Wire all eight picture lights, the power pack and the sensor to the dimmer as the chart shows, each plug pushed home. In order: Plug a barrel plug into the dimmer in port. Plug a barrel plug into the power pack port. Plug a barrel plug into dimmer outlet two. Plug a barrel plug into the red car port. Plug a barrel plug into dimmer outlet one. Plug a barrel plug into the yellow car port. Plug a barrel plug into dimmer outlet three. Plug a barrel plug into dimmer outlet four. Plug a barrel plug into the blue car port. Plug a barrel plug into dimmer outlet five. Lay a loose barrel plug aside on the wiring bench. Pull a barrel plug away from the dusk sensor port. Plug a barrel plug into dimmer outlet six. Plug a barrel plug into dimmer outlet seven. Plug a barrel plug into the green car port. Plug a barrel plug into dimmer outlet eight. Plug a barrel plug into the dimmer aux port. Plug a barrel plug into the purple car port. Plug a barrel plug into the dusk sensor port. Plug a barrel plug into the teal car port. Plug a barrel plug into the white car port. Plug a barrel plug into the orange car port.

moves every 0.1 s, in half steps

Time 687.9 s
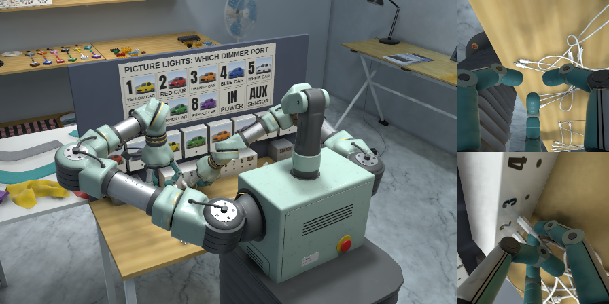C528 R469719611450577540522556420016t500528602i508505647m491505647e560641598 L449682542500600499434500575028t500522632i519489633m481490632e413630483

hold
Ri498498499m503498499
Rt500500499i498498498m504498498
Rt500500498i497497496m506498497
Ri495495495m508496495
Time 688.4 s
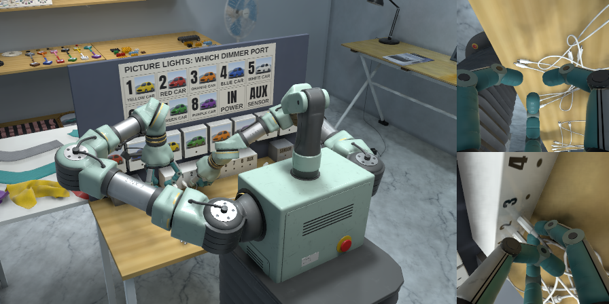C528 R469719611450577540522556420017t500528601i509506647m492506648e560641598 L448682542500600499434500575028t500522632i519489633m481490632e413630483

Ri493494494m509494494
R501498506t500500501i491492494m509492494
hold
R501498506
hold
R500496508
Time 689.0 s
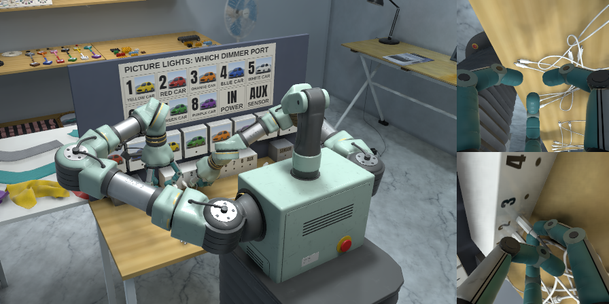C528 R469720611450577539523556420015t500528602i509504646m492504646e560642598 L448682542500600500434500575028t500522632i519489633m481489632e413630483

hold
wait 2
R503496507
R503496503
R504496501
R504496499
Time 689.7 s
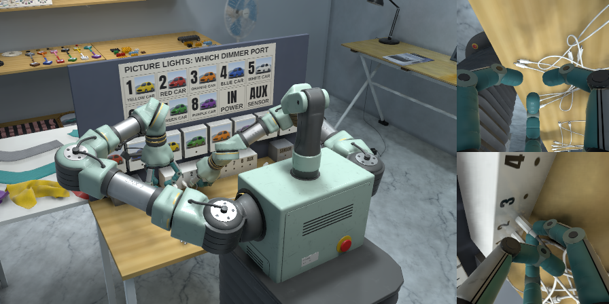C528 R469720611450577539523556420015t500528602i509503646m492503646e560642599 L448682542500600499434500575028t500522632i519489633m481490632e413630483

hold
R504494501
hold
hold
hold
Rt500500499i509505500m491505500
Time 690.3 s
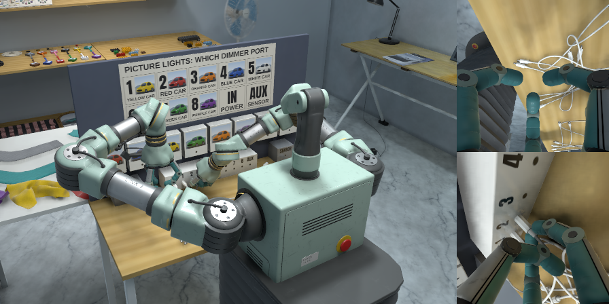C528 R469720610450577540522556420015t500528602i509502646m492502646e560642599 L448682542500600499434500575028t500522632i519489633m481489632e413630483

hold
Ri509505499m491505499
Ri509506500m490506500
Rt500500501i503503501m496503501
Ri500502501m499502501
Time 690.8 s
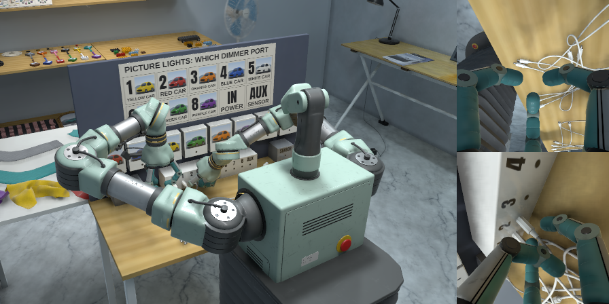C528 R469720611450577540522556420032t500528601i520509645m481509646e561641599 L448682542500600499434500575028t500522632i519489633m481489632e413630483

Ri497500501m502500501
Rt500500501m503500500
Ri498500501
hold
hold
R507488496
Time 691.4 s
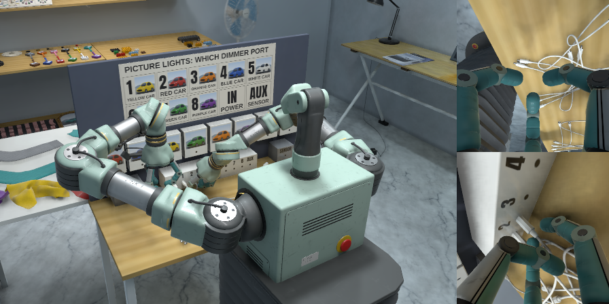C528 R469720611450577540522556420029t500528603i517510647m483510646e560641599 L448682542500600499434500575028t500522632i519489633m481490632e413630483

R514476493
R522458493e518466500
R529444490
R540428485499498504500
R554418480496498507500
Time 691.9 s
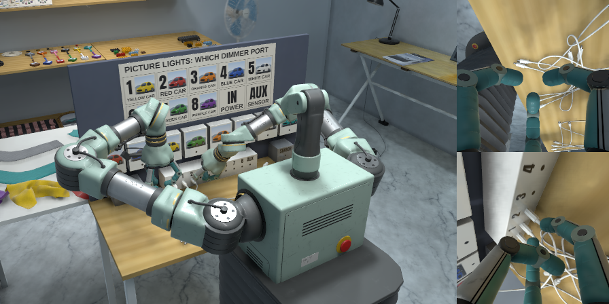C528 R475709609449576540522556420029t500528603i516509647m483510646e566634599 L448682542500600499434500575028t500522632i519489633m481490632e413630483

R567414478495498513500e590454509
R573416478492496517500
R577418479491494522500
R577422479488494524500
R579422479488494526500e631498493
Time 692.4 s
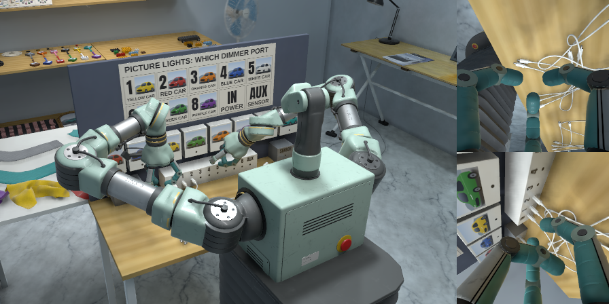C528 R491690604436570533516553417029t500528603i516510647m483510646e591627601 L449682542500600499434500575028t500522632i519489633m481490632e412630483

R577420479488494526500
R577420479487494528500
R575420478485494527500e626508470
R573422478485494527500
R571420477485494529500
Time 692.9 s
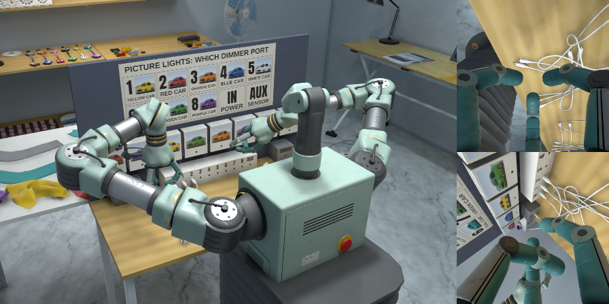C528 R508672599422558523509547412029t500528603i516510647m483510646e620628595 L449682542500600499434500575028t500522632i519489633m481489632e412630483

R560432479485494527500
R549446485487496522500
R527466490491498512500
R512484494
hold
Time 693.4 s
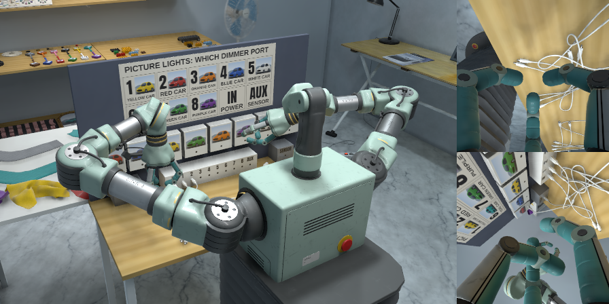C528 R516663597415549517505541409029t500528603i516510647m483510646e636632589 L449681542500600499434500575028t500522632i519489633m481490632e413630483

hold
hold
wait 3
R499498496
hold
hold
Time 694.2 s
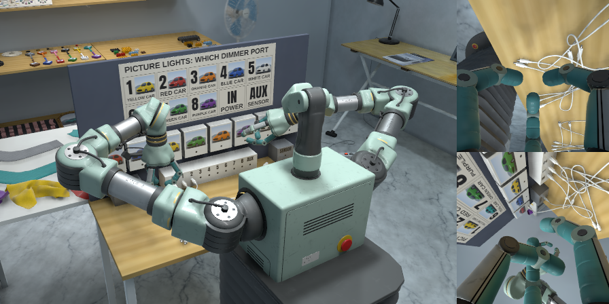C528 R516663597415549517505541409029t500528603i516510647m483510646e636632589 L449682542500600499434500575028t500522632i519489633m481490632e413630483

hold
L513498497500492500500
L526500496500482500500
L544504496502472500500
L554508496502466500500
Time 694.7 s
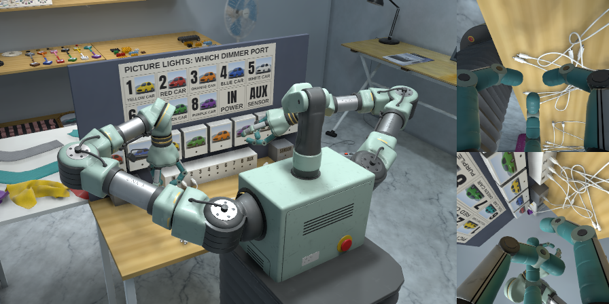C528 R516663597415549517505541409029t500528603i516510647m483510646e636632589 L454682542499600500425500567028t500522632i519489633m481490632e413631485

L561512496500462500500
L561516496500460500500
L561522496500460498500
L563528496500460498500
L563534494500460498500
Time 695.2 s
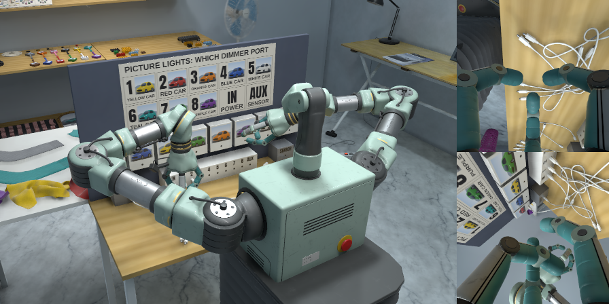C528 R516663597415549517505541409029t500528603i516510647m483510646e636632589 L468687542500600500409500541028t500522632i519489633m481490632e416636494

L565540494500460500500
L565546494500460500500
L565552494500460500500
L567560493500460500500e531552554
Re498496500 L569566493500460500500
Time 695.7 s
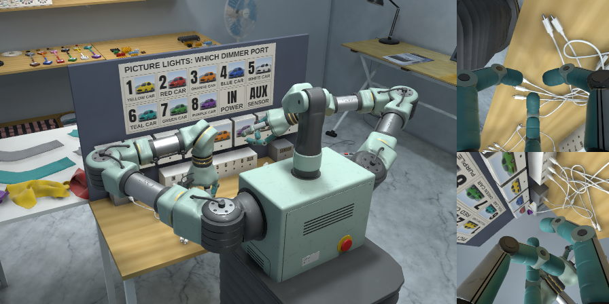C528 R516663597415549517505541409029t500528603i516510647m483510646e636632589 L483699541499600500401499510028t500522632i519489633m481490632e421646506

L571574494500460500500
L571576496500462498500
R499498496 L567584495502464499500
L561586494502468499500
L549580493500476500500
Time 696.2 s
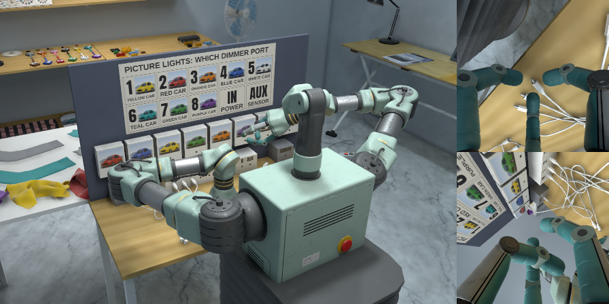C528 R516663597415549517505541409029t500528603i516510647m483510646e636631588 L498718541500600500402500482028t500522632i519489633m481489632e431662518

L534564494500484500500
L519540496500490500500
hold
L500502498
hold
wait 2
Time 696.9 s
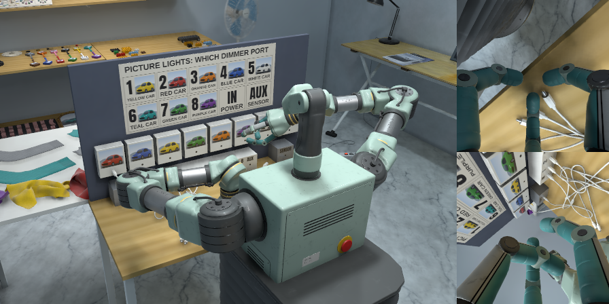C528 R516663597415549517505541409029t500528603i516510647m483510646e636631588 L501725541500600499403500477028t500522632i519489633m481489632e435670520

hold
L497498497
hold
L497498497
hold
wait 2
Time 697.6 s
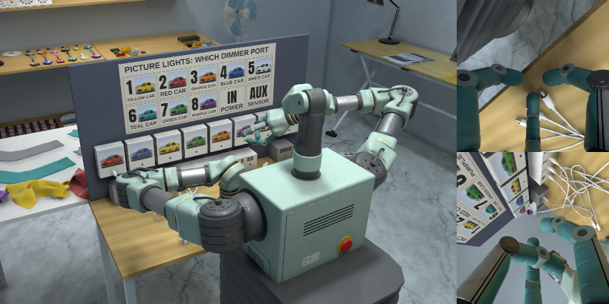C528 R516663597415549517505541409029t500528603i516510647m483510646e636631588 L501725540500600499403500477028t500522632i519489633m481489632e434670520

L499504494
L499510494
L499514494
L498510500
L496506509
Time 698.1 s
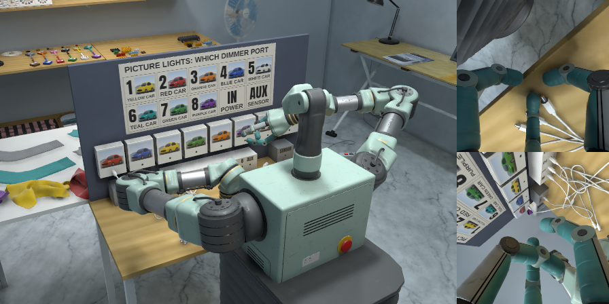C528 R516663597415549517505541409029t500528603i516510647m483510646e636631588 L501728540500600499403500477028t500522632i519489633m481489632e434672520

L494502519
L492500525
L494498527
L496498528
L498498528
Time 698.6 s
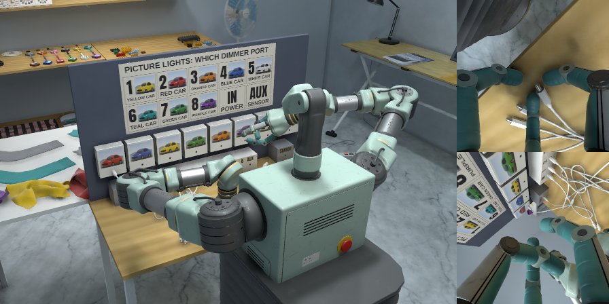C528 R516663597415549517505541409029t500528603i516510647m483510646e636631588 L499728546500600499403500477028t500522632i519489633m481490632e435671520

L500498529
L500498529
L500498525
L502496517
L500496502
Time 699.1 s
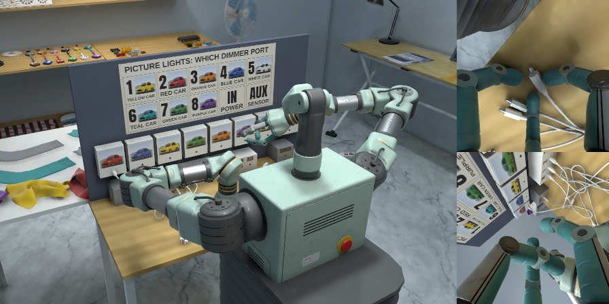C528 R516663597415549517505541409029t500528603i516510647m483510646e636631588 L499728552500600499403500477028t500522632i519489633m481490632e436670522

L498496489
L497498485
hold
hold
hold
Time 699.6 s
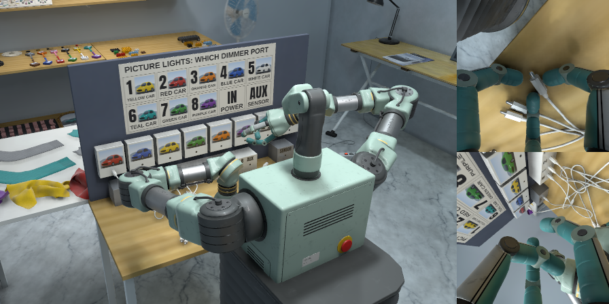C528 R516663597415549517505541409029t500528603i516510647m483510646e636631588 L499728551500600499403500477028t500522632i519489633m481490632e436670522

L496498499
L494500499
L494502499
hold
hold
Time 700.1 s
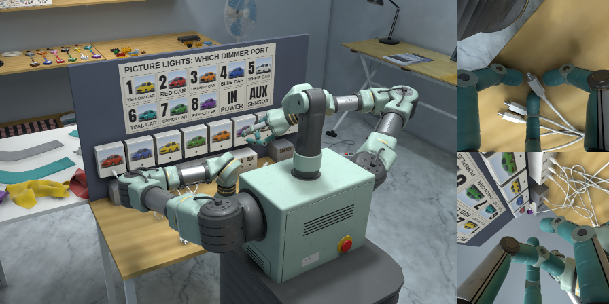C528 R516663597415549517505541409029t500528603i516510647m483510646e636631588 L499729551500600499403500477028t500522632i519489633m481490632e435670521

hold
hold
hold
L499500498
hold
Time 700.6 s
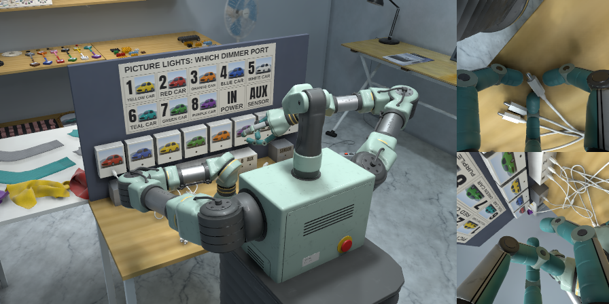C528 R516663597415549517505541409029t500528603i516510647m483510646e636631588 L499729551500600499403500477028t500522632i519489632m481490632e436670521

hold
hold
Lt500496500i497502500m503501500
Li496502500m504502500
Lt500496500
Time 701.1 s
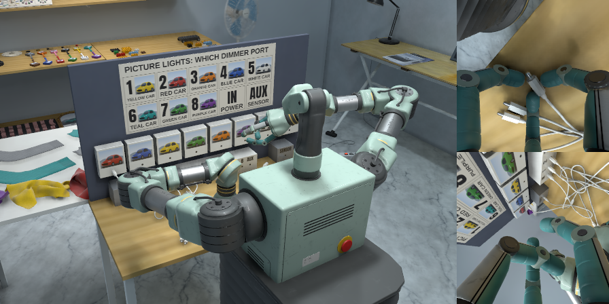C528 R516663597415549517505541409029t500528603i516510647m483510646e636631588 L498729551500600499403500477022t500518632i516490632m484491632e435671521

Lt500496500i496502500m504502500
Li496502501m504502501
Lt500501501m501501501
Lt500501499i499501499m501501499
Lt500498498i497502497m503502497
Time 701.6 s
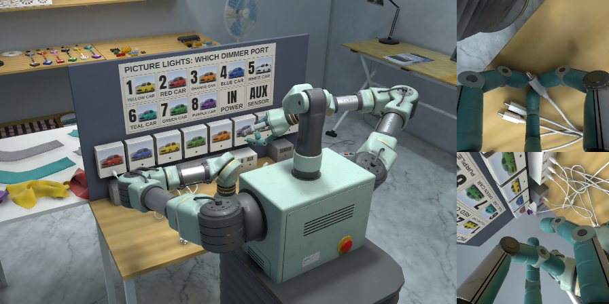C528 R516663597415549517505541409029t500528603i516510647m483510646e636631588 L498729551500600499403500477017t500518632i514492633m486492632e435670521

hold
L500498498t500496498i497502498m503502498
L500490498t500498499i499502499m500501500
L500482498
L500476498
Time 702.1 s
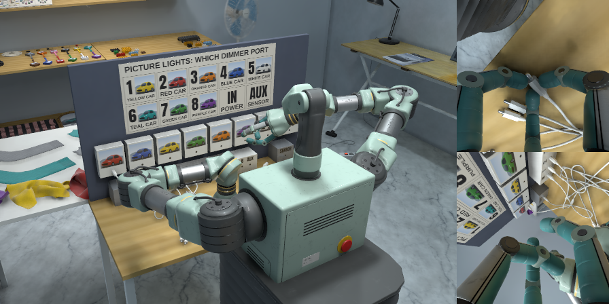C528 R516663597415549517505541409029t500528603i516510647m483510646e636631588 L498727551500600499403500477015t500517632i513492631m488493631e435670521

L500474498
L500476498
L500478498
L500484498
hold
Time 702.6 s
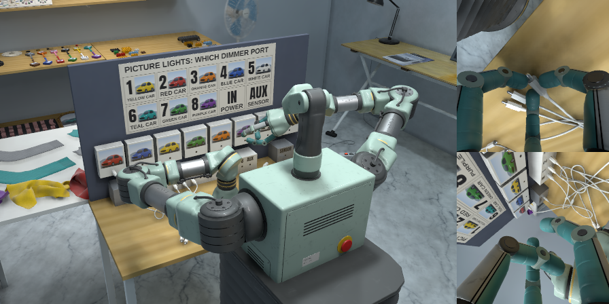C528 R516663597415549517505541409029t500528603i516510647m483510646e636631588 L499723551500600499403500477015t500517632i513492631m488493631e435667522

hold
hold
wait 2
R495498495500498500500 L496480499500504500500
R491500494 L494462501500508500500
R487504493500496500500 L490440506502512500500
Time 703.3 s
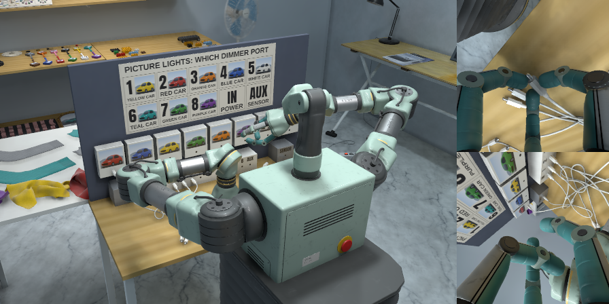C528 R515664596414549516506541409029t500528603i516510647m483510646e636631589 L498720551500600499402500479015t500517632i513492631m488493631e435664522

R486506491500496502500 L490430508500516500500
R484506490500494502500 L485428513500524500500
R484504490 L480436514500530500500
R482504490500494500500 L476448515501536502500
R482504490 L474458515501538504500
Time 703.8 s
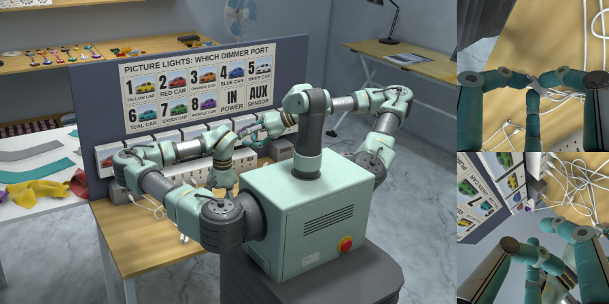C528 R512665595414549513509540409029t500528603i516510647m483510646e633631591 L495706555499600500400499498015t500517632i513492631m487493631e433652522

R482504490500494502500 L473466512501538506500t500497499i500503500m499501501
R484504490 L471470512501538506500
R484506490500496502500 L471474512501538506500
R484504490500496500500 L471476510503538507500t500497499i498502499m501502499
R482504490500494500500 L473478510503538507500
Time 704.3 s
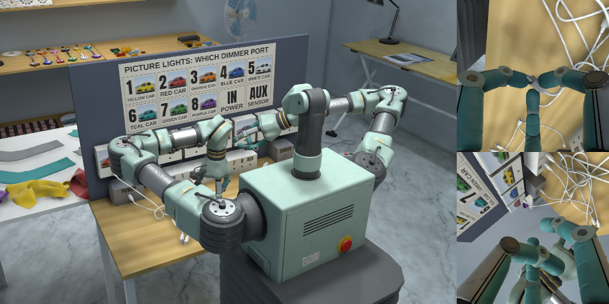C528 R508667593413548510512540409029t500528603i516510647m483510646e629632593 L488700558495600501404495528015t500516632i513493632m487493633e432642520

R482504490500494500500 L473480508504536509500
R482506490500494502500e479496510 L473480510504536509500
R484504490 L473482510504536509500m502503498
R484504490500496502500 L475484511504538507500
R484506490500496500500 L477486509506538508500
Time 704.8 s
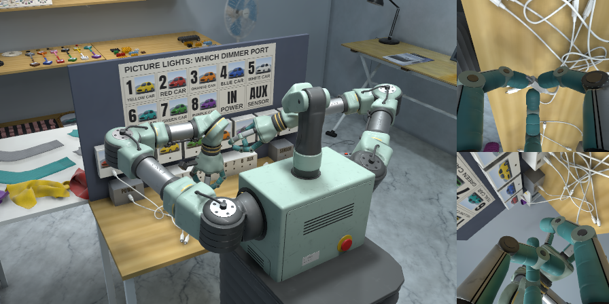C528 R504668592412547506515540410029t500528603i516510647m483510646e625632594 L482696561489599506417488554014t500516632i513493632m487493632e431635517

R481506492500494500500 L477486509506538508500
R481504492500494500500 L477486509508536508500t500497498m502503498
R484504490 L479486512508536508500
R484504488500496502500 L481488512509538506500
R482504488500494502500 L483488512509538506500
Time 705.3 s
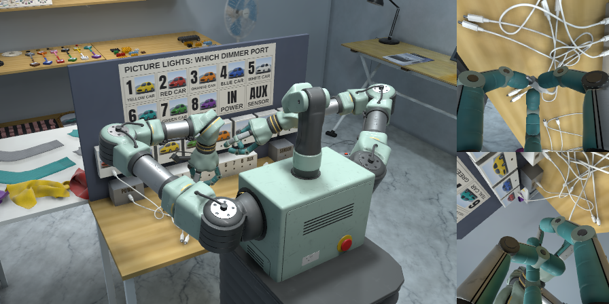C528 R500670590412547502518540410029t500528603i516510647m483510646e622632596 L477694564486598515437480575014t500516632i513493632m487493632e429631513

R482506490 L485488513509536506500
R482506490498496500500 L486488515511536507500m502504498
R484504490498496500500 L488488516511536505500i498502499
R484504490500494502500 L488488516511536505500
R484504490500494502500 L488488516511536505500
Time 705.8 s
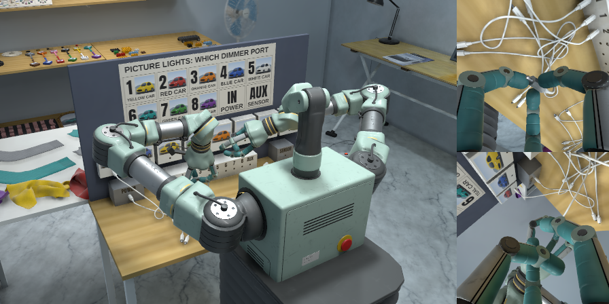C528 R497672588411546498522539410029t500528603i516510647m483510646e618633598 L474692568488596526462471588014t500516632i512493632m487493632e426630509

R484506490 L490490516513536505500
R484504490500496500500 L490490516514536503500
R482504490500496500500 L491490514514536501500
R481504492500494502500 L489490514514536501500
R482506490 L489490514516536502500
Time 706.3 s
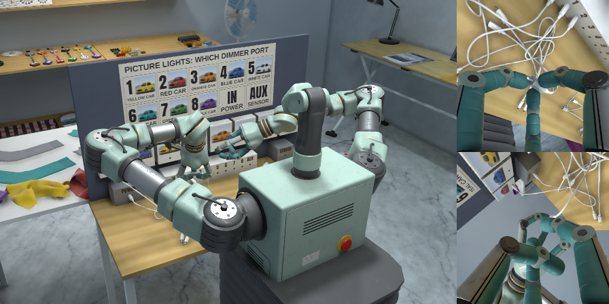C528 R493673587411546495525538411029t500528603i516510647m483510646e614634599 L472690573495592538488461591014t500516632i512493632m487493632e422632504

R484506490500494502500e476494505 L489490514516536500500
R484506490 L489490514516536500500
R483504492500494500500 L487490513517534498500
R484506490 L487492513517534498500
R484504490500496500500 L487492513517534496500
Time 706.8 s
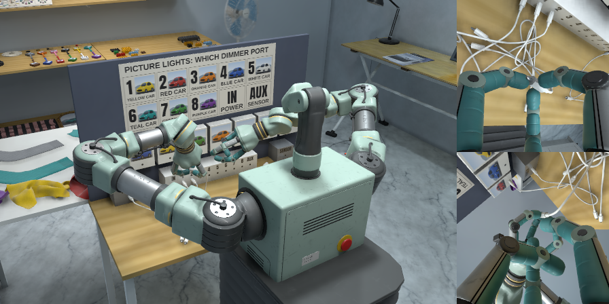C528 R489675585411545491529538412029t500528603i516510647m483510646e609633600 L469688577507587549513450586013t500516632i512493632m487493632e417637497

R488506491498496501500 L489494514517534496500i500502500
R490504491 L489494514518534494500
L491494514518534494500
R497498493 L491494514516534491500
L491496514516534491500
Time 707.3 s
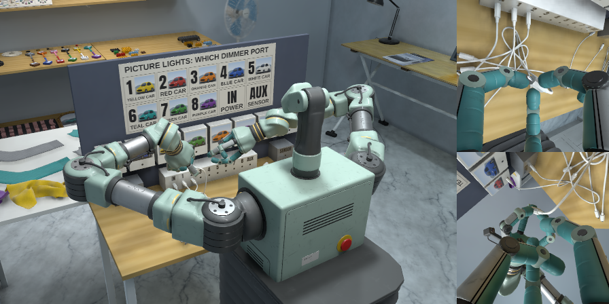C528 R487676584411544489530537412029t500528603i516510647m483510646e607635601 L467687581525579556532439572014t500516632i512494632m488493632e413644490

L491496514516534491500
L491498512516530491500
L493498511512522493500
L497498505508514494500
hold
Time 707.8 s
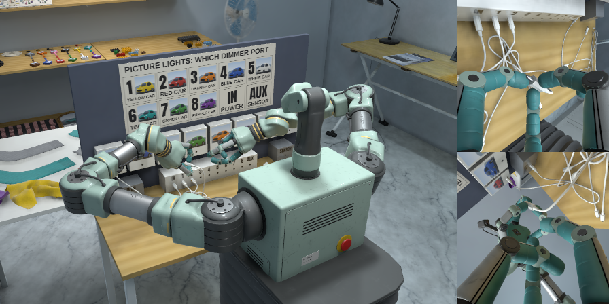C528 R486676584411545489530537412029t500528603i516510647m483510646e607635601 L466687584542571557542430557014t500516632i513494632m488493632e411650487

hold
hold
hold
hold
hold
L503498497
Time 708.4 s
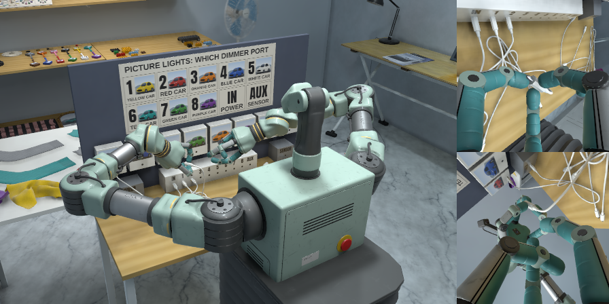C528 R487676584411544489530537412029t500528603i516510647m483510646e607635601 L466687584543571557542429557014t500516632i513494632m488493632e411651487

hold
L503498497500500502500
L502498499
hold
hold
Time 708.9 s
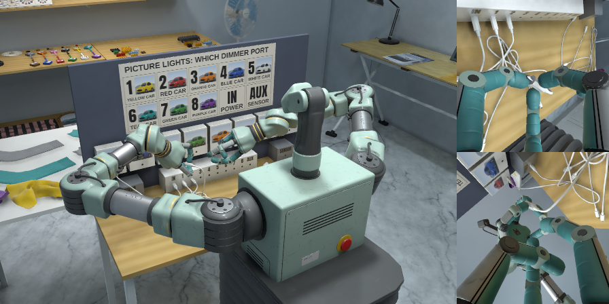C528 R487676584411544489530537412029t500528603i516510647m483510646e607635601 L466687584542571557543430557014t500516632i513494632m488493632e411651487

R497502497505494505500
R490508498512488511500
R478516497515484516500
R467522499516482520500
R459522499512484519500
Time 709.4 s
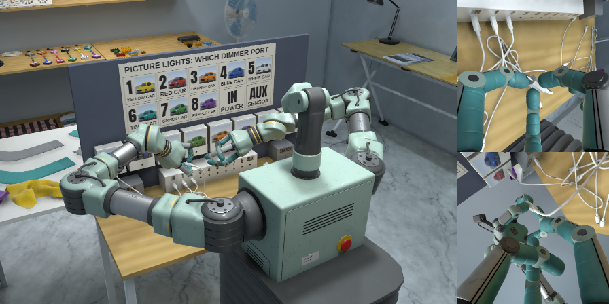C528 R483678584409538484534547418029t500528603i516510647m483510646e604638602 L466687584542571557543430557014t500516632i513494632m488493632e411651487

R455522500509488514500
R453520499
R453520497
R459514499
R467512499
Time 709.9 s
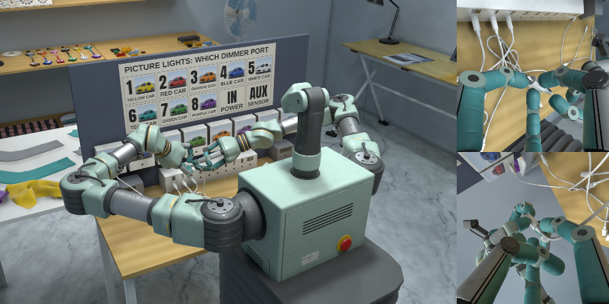C528 R473683584408533480535552422029t500528603i516510647m483510646e594644604 L466687584542571556543430557014t500516632i513494632m488493632e411651487

hold
R493502496
hold
hold
hold
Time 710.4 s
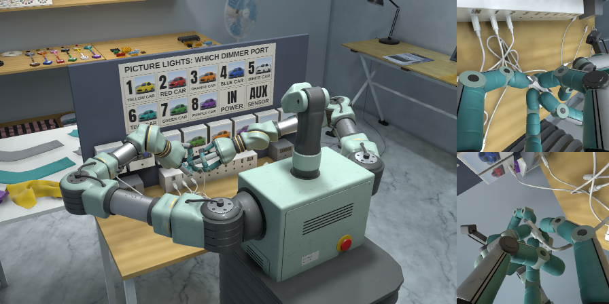C528 R470684584408533480535552422029t500528603i516510647m483510646e592646604 L466687584542571557543430557014t500516632i513494632m488493632e411651487

Ri495497501m505497501
hold
hold
Ri494497499m505497500
Ri493496498m506497499
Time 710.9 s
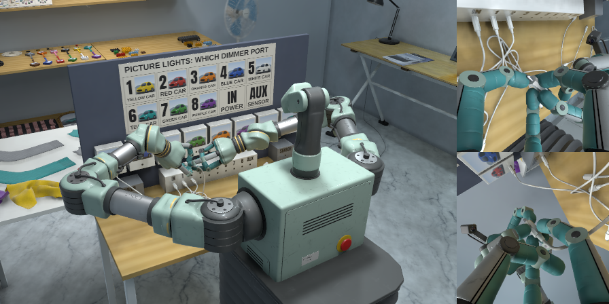C528 R470684584408533480535552422024t500528603i512507648m486508648e592646604 L466687584542571557542430557014t500516632i513494632m488493632e411651487

Rm507497498
R500498498i493496498m508497498
Ri492496497m509497497
Ri490497496
Ri489496495
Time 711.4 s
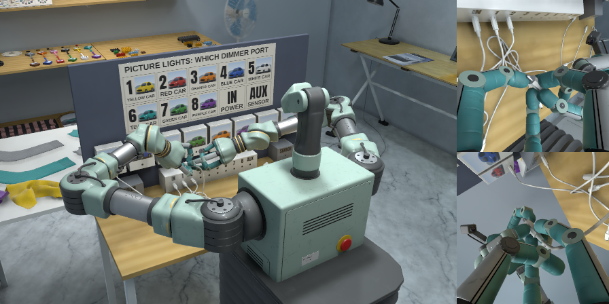C528 R470684584408533480535552422021t500528603i510505648m486506649e592646604 L466687584542571557542430557013t500516632i513494632m488493632e411651487

Ri488497495
Ri488497494
hold
Lm500503499
Lt500499500i499501500m500501500
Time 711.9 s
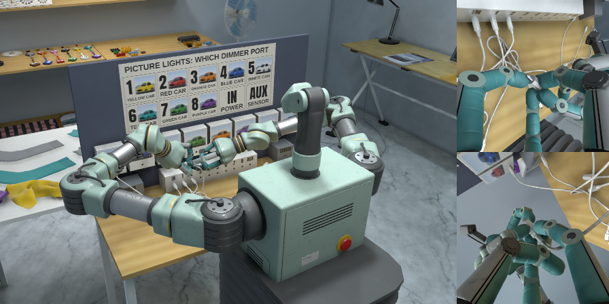C528 R470685585408533480535552422020t500528603i509505648m485505649e592646604 L466687584542571557542429557013t500516632i513494632m488493632e411651487

Lt500501500i501500500m499500500
Lt500503500i502499500m498499500
Lt500504500i503498500m496498500
Lt500505500i504498500m495498500
Lt500505500i505497500m494497500
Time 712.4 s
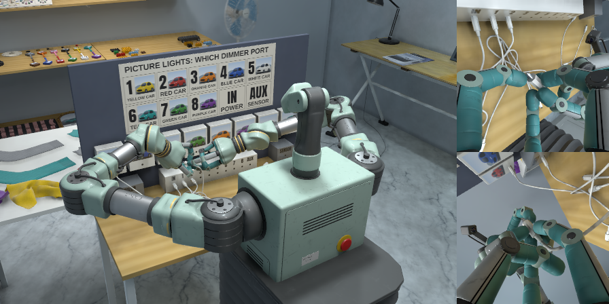C528 R470684585408533480535552422020t500528603i509504648m485505649e592646604 L466687584542571556542430557021t500520632i516492633m485491632e411651487

Lt500502500i503497500
hold
hold
hold
hold
hold
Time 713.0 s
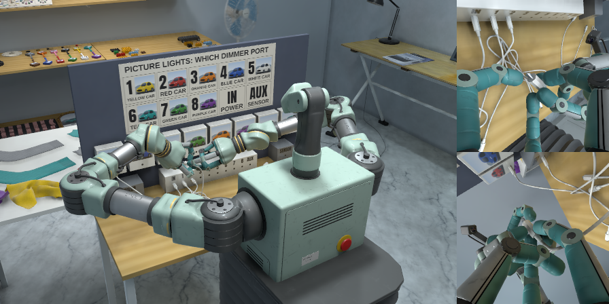C528 R470684585408533480535552422020t500528603i509504648m485505649e592646604 L466687584542571557542430557028t500522632i519489633m481489632e411651487

hold
L495498503
L488498507
L478496513
L473494512
